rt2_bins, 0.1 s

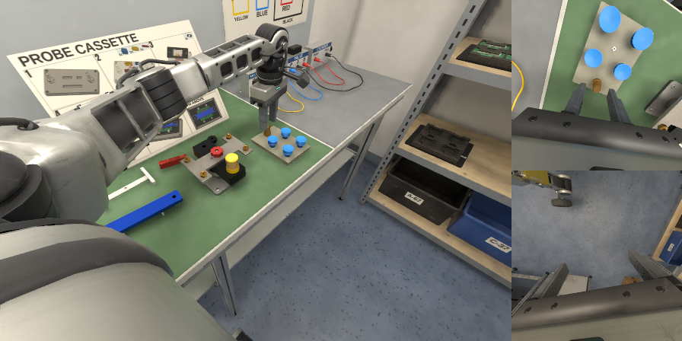R 351 -370 206, 0 0 -100, 97 24 0, 110. L 570 346 61, 0 0 -100, -100 -4 0, 40. Base. Head 36 46. Camera 105 48 424, 56 41 -72, 59 -80 0

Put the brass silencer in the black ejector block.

0 128 128 128 128 128 128 0 128 128 125 128 128 128 163 128 128 128 128 128
